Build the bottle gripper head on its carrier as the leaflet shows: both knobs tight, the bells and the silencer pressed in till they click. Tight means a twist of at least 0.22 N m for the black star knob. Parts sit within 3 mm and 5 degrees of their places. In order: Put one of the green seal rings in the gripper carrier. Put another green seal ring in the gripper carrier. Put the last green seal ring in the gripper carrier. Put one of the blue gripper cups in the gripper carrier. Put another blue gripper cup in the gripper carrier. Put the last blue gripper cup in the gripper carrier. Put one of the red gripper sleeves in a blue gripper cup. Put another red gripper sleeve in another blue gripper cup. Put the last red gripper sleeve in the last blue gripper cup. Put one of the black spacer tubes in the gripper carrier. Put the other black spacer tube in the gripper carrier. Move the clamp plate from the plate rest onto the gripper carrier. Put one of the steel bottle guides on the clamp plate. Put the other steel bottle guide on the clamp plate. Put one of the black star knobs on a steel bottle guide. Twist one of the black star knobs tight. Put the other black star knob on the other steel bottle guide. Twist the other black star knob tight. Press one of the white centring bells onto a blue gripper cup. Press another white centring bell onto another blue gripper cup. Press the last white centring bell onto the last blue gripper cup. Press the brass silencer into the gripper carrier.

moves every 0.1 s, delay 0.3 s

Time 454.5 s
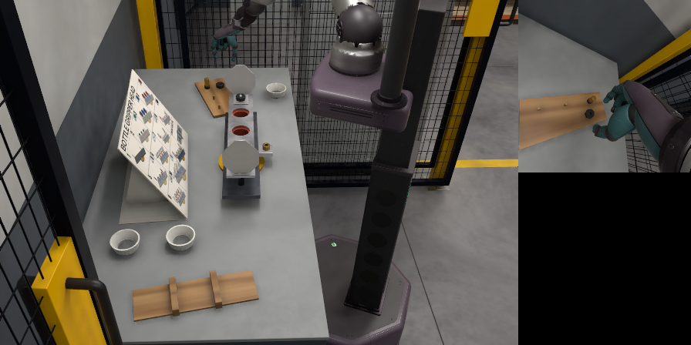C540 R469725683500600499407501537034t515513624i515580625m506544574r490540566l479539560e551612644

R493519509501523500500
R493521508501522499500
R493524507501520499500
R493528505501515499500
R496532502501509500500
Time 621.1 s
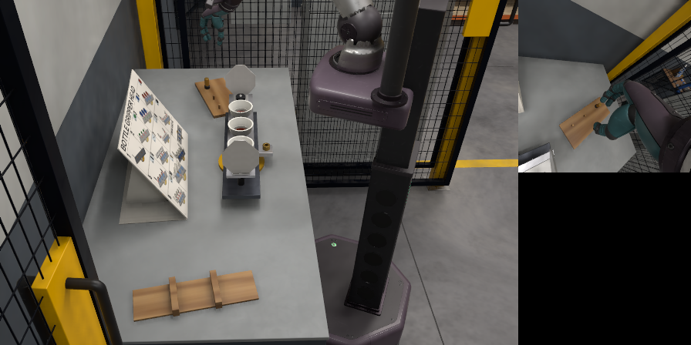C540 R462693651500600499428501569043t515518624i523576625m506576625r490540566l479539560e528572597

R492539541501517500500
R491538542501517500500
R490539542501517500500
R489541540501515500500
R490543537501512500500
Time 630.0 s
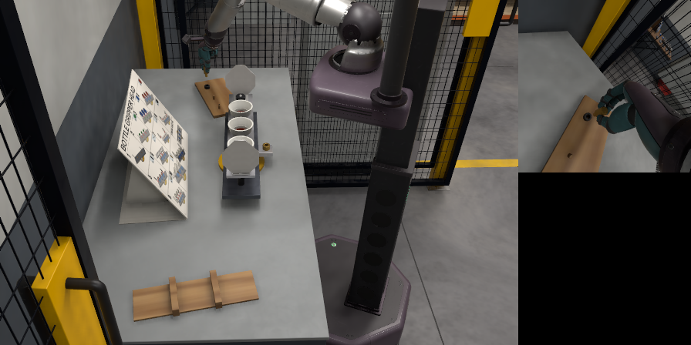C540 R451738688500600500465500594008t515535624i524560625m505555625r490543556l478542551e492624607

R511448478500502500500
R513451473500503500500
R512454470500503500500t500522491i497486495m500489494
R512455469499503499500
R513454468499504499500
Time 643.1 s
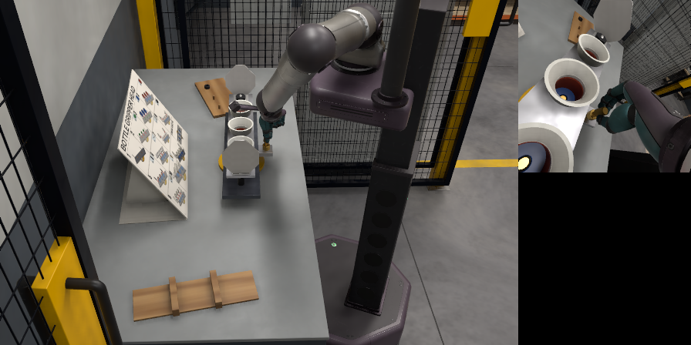C540 R508738574502600504506496600008t515534624i523559624m507554624r490543556l478542551e528622489

R500502501t501520493i498486495m499494497
R500502501t501515495i498488496m499496498
Rt501518494i498487495m500494497
R501501501t501515495i497488496m500495498
R501502501
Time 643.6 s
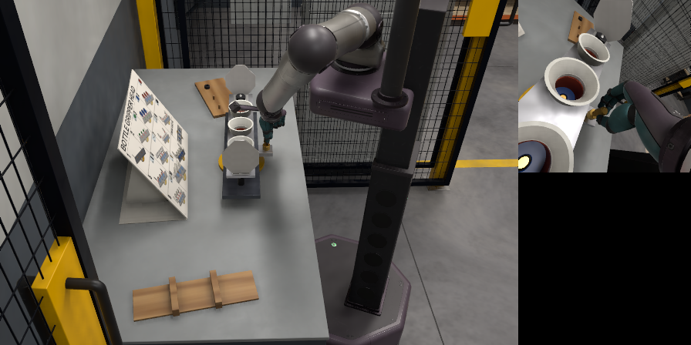C540 R508738574503600504506496600008t515534624i524560625m506554624r490543556l478542551e528622489

R501502500501500500500
R501502500
R501502500
R501502501
R500503501501500500500
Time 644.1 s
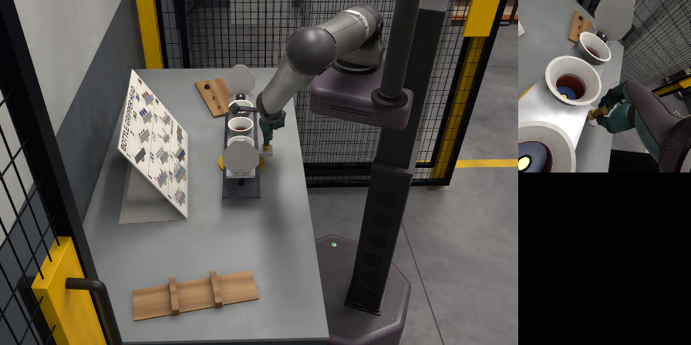C540 R508739574503600505506495600008t515534624i523560625m506554624r490543556l478542551e528623488

hold
R501502500
R501502500
R501502501500500499500
R501503501
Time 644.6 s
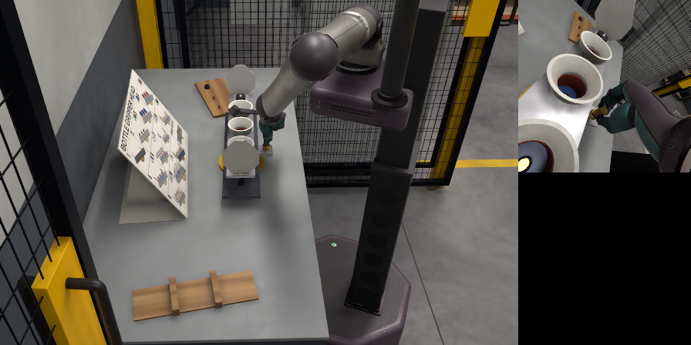C540 R508740574503600506506494600008t515534624i523560625m506554624r490543556l478542551e529626487

hold
R501502500501500500500
R501503500t501517494i498487495
Rt501519493i498486494m500494496
R501503501t501522492i498484494m500493496
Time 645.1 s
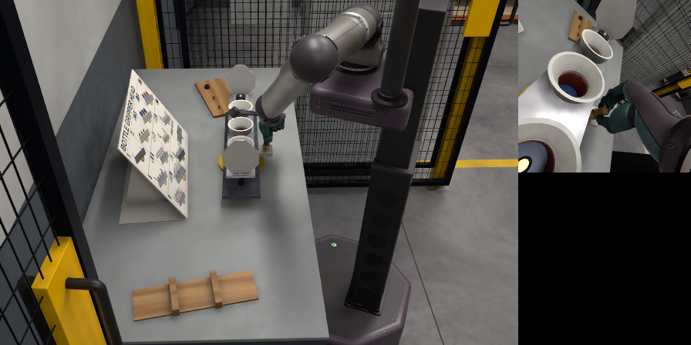C540 R508741574504600506506494600008t515534624i523560625m506554624r490543556l478542551e529627487

R501503501m500492496
hold
R501502500i497483493
hold
R500500501
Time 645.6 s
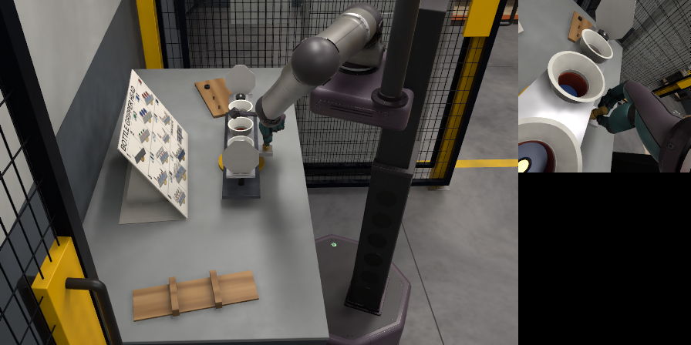C540 R508741574504600507506493600008t515534624i524560625m507554624r490543556l478542551e530628486

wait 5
R501500501
R501499501
hold
hold
R501498501
hold
R501497501
R500497501
R500496501
R500500501
hold
hold
hold
hold
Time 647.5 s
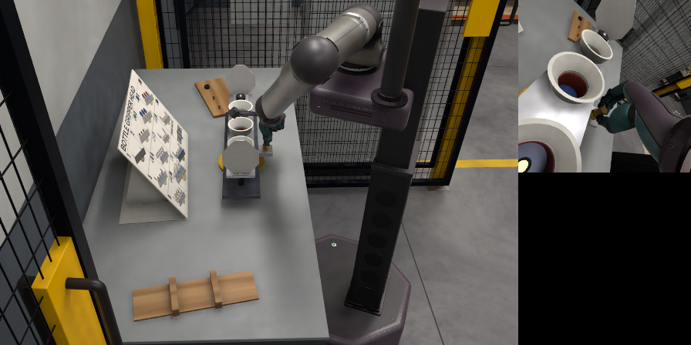C540 R508741575504600507506493600008t515534624i524560625m507554625r490543556l478542551e530628487

hold
Rt501512496i498492497m499496498
Rt500499500i500499500m500499500
Rt500498500i500502500m500502500
Rt500496500i500504500m501504500
Rt500491500i500510500m501514500r500499502l500499501
Rt500480500i500522500m500527500r500500504l501497503
Rt500484500i500516500m499525500r500499504l500499504
Ri500508500m499513500r500497504l500499503
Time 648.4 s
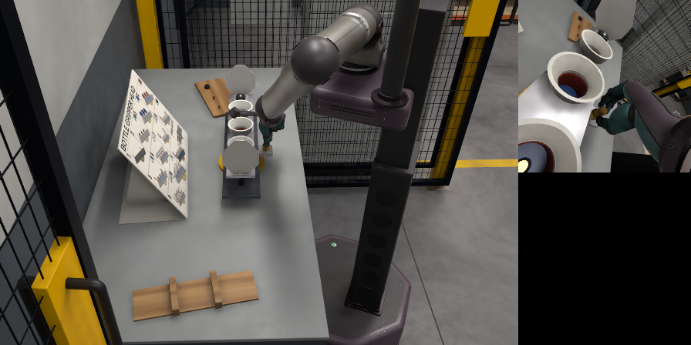C540 R508741574504600507506493600015t515530624i524563625m507557624r490543556l478542551e530628487

Rm500502501r500497504l500501504
Rr500499504l501499504
Rr500501503l501499504
Rm500499500r500500502
Rr500500502
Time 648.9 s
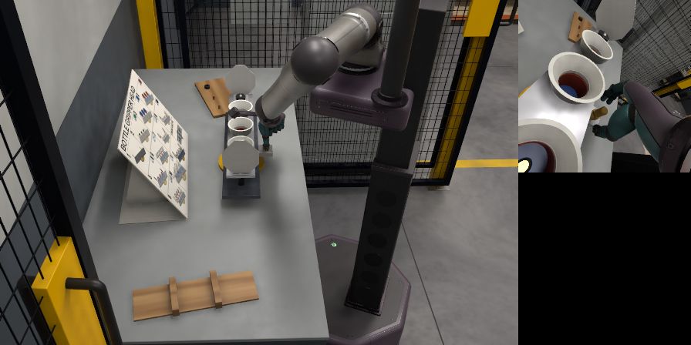C540 R508741575504600507506493600053t515513624i524580626m507582625r490540563l478540556e530628487

hold
R501496500
R501490500
R501481500
R500471501
R500462502498500501500
R501456504497500502500
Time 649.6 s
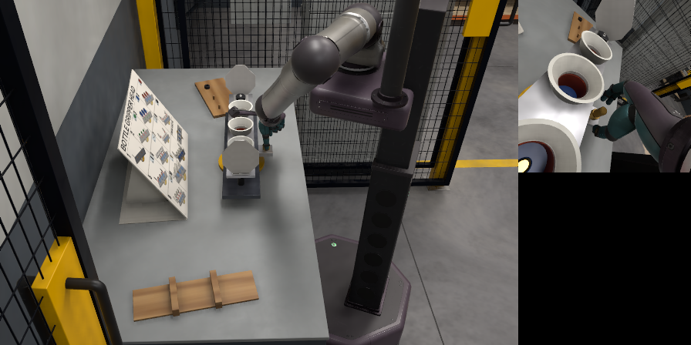C540 R508740574504600507506493600053t515513624i524580626m507580626r490540566l479539559e530627486

R501453505496500502500
R501452506496500503500
R501453508496500502500
R501454509497500502500
R499454511
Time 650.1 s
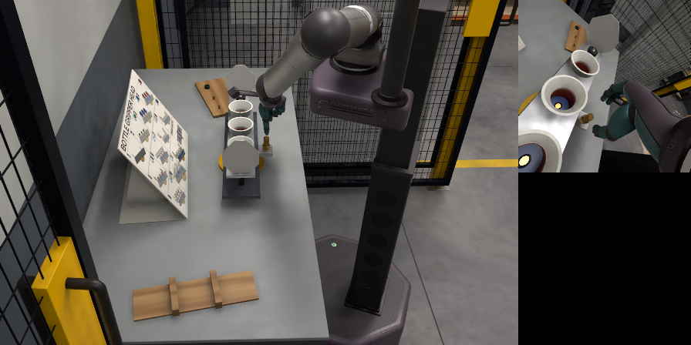C540 R507724575502600504506496600053t515513624i524580626m507580626r490540566l479539559e535611489

R498453513
R499453514
R500456514500500500500
R500462513
R500470511
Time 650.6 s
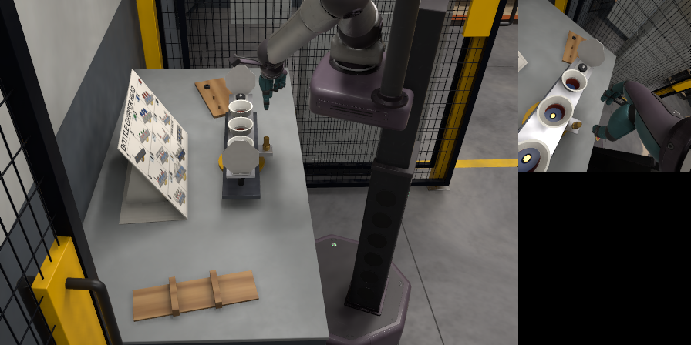C540 R507704578500600500506500600053t515513624i524580626m507580626r490540566l479539559e544594496

R499480507
R499489504
R500496502
hold
hold
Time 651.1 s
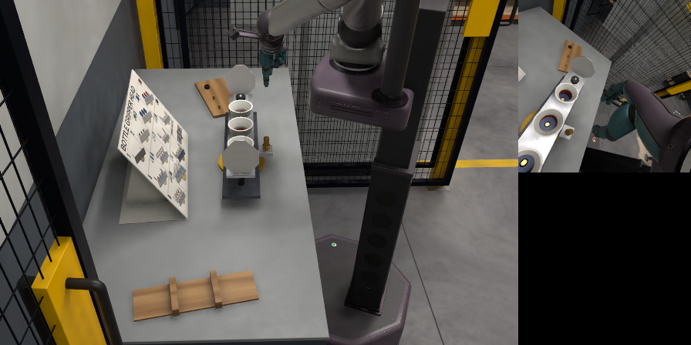C540 R507689583500600500506500600053t515513624i524580626m507580626r490540566l479539559e553586499

hold
hold
hold
hold
hold
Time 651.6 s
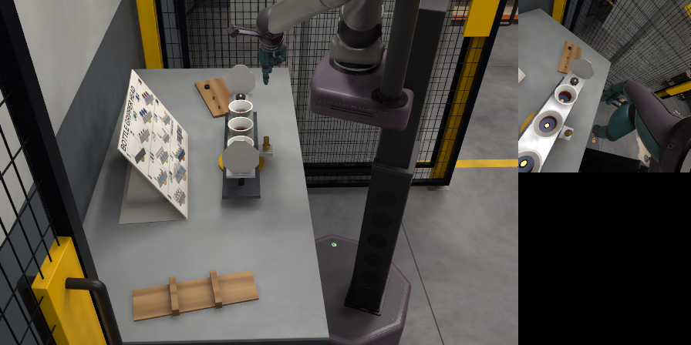C540 R506688583500600500506500600053t515513624i524580626m507580626r490540566l479539559e553586499

hold
hold
hold
